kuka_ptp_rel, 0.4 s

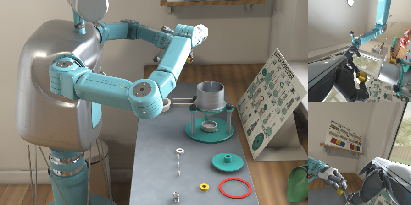R joints 98 32 -62 100 93 -47 27, 535 32 329, -9 63 -77, 67 61 42, 42, tips 15 7 124, 15 85 125, 6 44 74. L joints 75 64 -67 126 7 -3 44, 532 92 248, 69 -54 -48, 0 66 -75, 15, tips 17 -25 107, 18 -66 108, 6 -45 64. Torso joints 200. Base. Camera 448 -1522 865, -4 89 -45, 100 3 -3

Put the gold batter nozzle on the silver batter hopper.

R: PTP_REL {A1 -2.98, A2 -8.15, A3 -1.09, A4 -5.96, A5 -2.05, A6 8.51, A7 -1.38}
R: GRIP(32.7)
R: SET_thumb({thumb_x 0.0, thumb_y 0.2, thumb_z 0.0})
R: SET_index({index_x 0.0, index_y -5.1, index_z 0.0})
L: PTP_REL {A1 -9.43, A2 0.14, A3 13.26, A4 -8.37, A5 -0.31, A6 14.12, A7 -2.82}
L: GRIP(0.6)
L: SET_index({index_x 0.0, index_y -0.2, index_z -0.7})
